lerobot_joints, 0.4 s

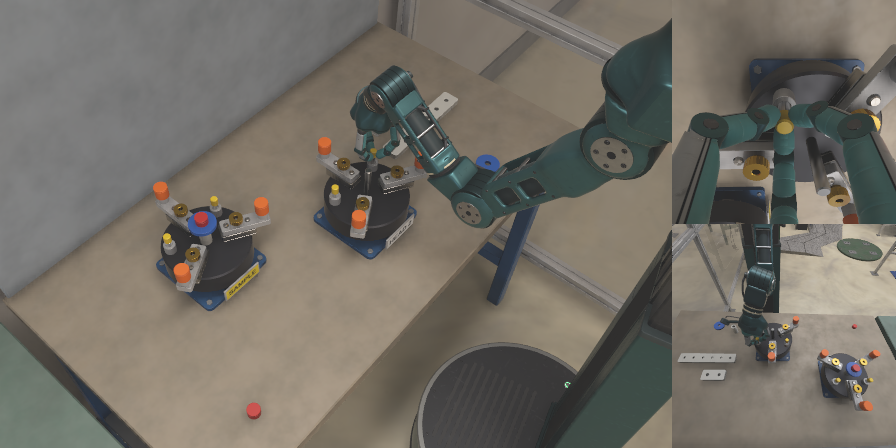R joints 10 27 106 -20 -98 -157, 524 -111 136, -2 1 -100, -74 67 3, 8, tips 0 -12 151, 12 7 151, -10 6 152. Torso joints 692. Camera 120 824 1221, 28 -53 -80, -88 -47 1
{"j1.pos": 9.5, "j2.pos": 26.8, "j3.pos": 105.6, "j4.pos": -19.9, "j5.pos": -98.1, "j6.pos": -156.7, "grip.pos": 6, "thumb_x.pos": 0.0, "thumb_y.pos": -12.4, "thumb_z.pos": 151.4, "index_x.pos": 11.5, "index_y.pos": 6.6, "index_z.pos": 151.4, "middle_x.pos": -9.9, "middle_y.pos": 5.7, "middle_z.pos": 151.9, "t1.pos": 692.4}

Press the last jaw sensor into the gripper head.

{"j1.pos": 9.5, "j2.pos": 26.3, "j3.pos": 105.1, "j4.pos": -19.9, "j5.pos": -97.2, "j6.pos": -156.4, "grip.pos": 6, "thumb_x.pos": 0.0, "thumb_y.pos": 6.9, "thumb_z.pos": 140.2, "index_x.pos": -12.5, "index_y.pos": -9.3, "index_z.pos": 132.5, "middle_x.pos": 14.1, "middle_y.pos": -9.3, "middle_z.pos": 133.9, "t1.pos": 692.4}
